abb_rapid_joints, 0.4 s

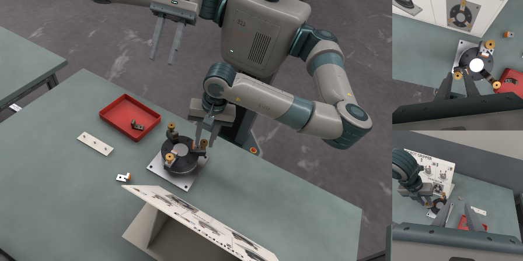R joints 101 39 -59 133 -103 101 73, 555 -129 355, 69 20 -69, 27 -96 -1, 44. L joints 95 24 -83 100 96 -98 -78, 587 71 145, 0 0 -100, 43 -90 0, 33. Torso joints 654. Base. Camera 1063 237 805, -58 -25 -77, -52 84 12
T_ROB_R: MoveAbsJ [101.3,39.1,-59.3,132.8,-103.4,101.2,73.4], vmax, fine, tool0;
T_ROB_R: g_MoveTo 43.8;
T_ROB_L: MoveAbsJ [94.9,24.5,-83.4,100.1,95.9,-97.6,-78.2], vmax, fine, tool0;
T_ROB_L: g_MoveTo 32.9;
Set_torso [654.0];
Set_base [0.0,0.0,0.0];

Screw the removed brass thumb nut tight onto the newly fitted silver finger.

T_ROB_R: MoveAbsJ [101.4,39.1,-59.3,132.7,-103.4,101.2,73.3], vmax, fine, tool0;
T_ROB_L: MoveAbsJ [96.7,24.5,-85.7,100.0,97.0,-95.9,-21.4], vmax, fine, tool0;
Set_base [0.0,-0.1,0.0];
